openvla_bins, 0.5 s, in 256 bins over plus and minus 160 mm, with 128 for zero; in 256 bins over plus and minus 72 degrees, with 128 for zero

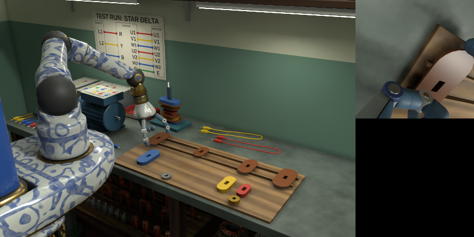R -108 77 1547, 23 94 24, 77 -3 -63, 102, tips 0 28 99, 66 35 145, -65 35 146. Base. Camera 693, -3 -92 -39

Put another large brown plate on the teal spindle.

128 122 125 128 128 128 155 128 128 128 128 128 128 129 128 128 128 128 128
